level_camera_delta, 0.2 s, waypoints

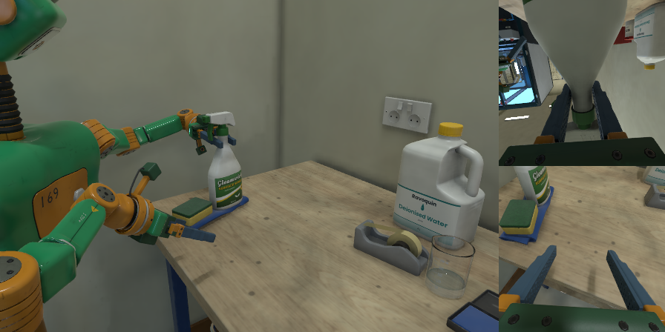R -120 366 613, 52 58 63, 77 -1 -63, 78. L -68 262 883, 59 11 -80, 81 0 59, 30. Camera 462, -1 35 94, 100 2 0

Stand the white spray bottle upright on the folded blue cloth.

R500500500 L500506500500499501470
